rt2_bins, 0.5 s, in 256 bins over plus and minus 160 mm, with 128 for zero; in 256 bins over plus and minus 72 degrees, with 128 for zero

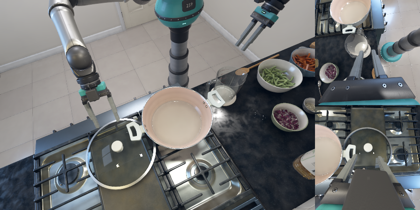R 395 -499 199, 54 -6 -84, -12 -99 -1, 64. L 330 112 237, 6 -57 -82, -100 0 -8, 25. Camera 733 -397 720, -52 14 -84, 40 91 -9

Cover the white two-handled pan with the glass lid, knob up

0 134 128 120 128 127 128 51 128 128 128 128 128 128 175
